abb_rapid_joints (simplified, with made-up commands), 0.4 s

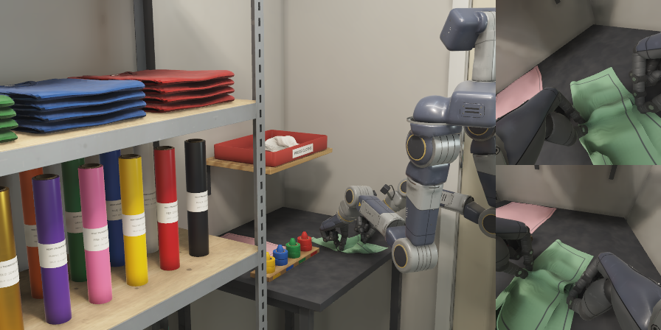R joints 6 -8 1 102 28 -55 4, 449 -144 773, 9 49 -87, 99 -15 2, 0, tips 17 25 123, 20 31 117, 6 43 69, -10 40 61, -21 39 56. L joints -25 12 -7 90 -6 -64 28, 470 -31 777, -2 -17 -98, -99 15 -1, 0, tips 16 -35 125, 17 -49 125, 7 -43 67, -10 -40 59, -21 -39 54. Torso joints 573. Base. Camera -461 1659 1490, 59 -77 -22, -80 -61 -2
T_ROB_R: MoveAbsJ [5.8,-7.6,1.3,102.3,27.6,-55.5,4.2], v10, fine, tool0;
T_ROB_R: g_MoveTo 0.0;
T_ROB_R: Set_thumb [17.2,24.7,123.3];
T_ROB_R: Set_index [20.3,31.3,116.9];
T_ROB_R: Set_middle [6.4,43.4,69.4];
T_ROB_R: Set_ring [-10.0,40.3,61.4];
T_ROB_R: Set_little [-20.9,39.4,55.7];
T_ROB_L: MoveAbsJ [-25.5,12.0,-7.1,90.0,-6.2,-64.0,28.4], v10, fine, tool0;
T_ROB_L: g_MoveTo 0.0;
T_ROB_L: Set_thumb [15.9,-34.9,124.9];
T_ROB_L: Set_index [17.2,-48.8,124.9];
T_ROB_L: Set_middle [6.5,-43.3,67.1];
T_ROB_L: Set_ring [-9.5,-40.2,59.5];
T_ROB_L: Set_little [-20.9,-39.4,54.0];
Set_torso [573.5];
Set_base [0.0,0.0,0.0];

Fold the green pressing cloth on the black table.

T_ROB_R: MoveAbsJ [5.8,-7.7,1.3,101.9,27.6,-54.8,3.9], v10, fine, tool0;
T_ROB_R: Set_thumb [15.2,35.1,124.6];
T_ROB_R: Set_index [17.4,47.0,124.6];
T_ROB_R: Set_middle [6.4,43.4,74.5];
T_ROB_R: Set_ring [-10.1,40.3,66.3];
T_ROB_R: Set_little [-21.0,39.1,59.3];
T_ROB_L: MoveAbsJ [-25.4,12.0,-7.1,89.8,-6.2,-63.8,28.4], v10, fine, tool0;
T_ROB_L: Set_thumb [19.6,-72.5,106.2];
T_ROB_L: Set_index [23.9,-15.5,103.1];
T_ROB_L: Set_middle [6.5,-44.3,63.1];
T_ROB_L: Set_ring [-9.5,-41.2,56.5];
T_ROB_L: Set_little [-20.9,-40.4,52.0];
Set_base [0.1,0.0,0.0];
